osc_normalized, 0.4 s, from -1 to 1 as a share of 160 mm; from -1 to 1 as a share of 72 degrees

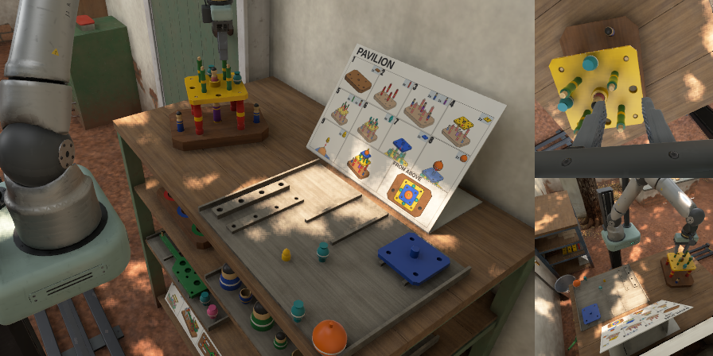R 534 247 1114, 0 0 -100, -42 -91 -1, 40. Base. Camera -2 -743 1533, 46 67 -59, 83 -56 0

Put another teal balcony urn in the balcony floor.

[-0.079, -0.476, 0.001, 0.000, 0.001, -0.042, 0.31, 0.000, 0.000, 0.000]
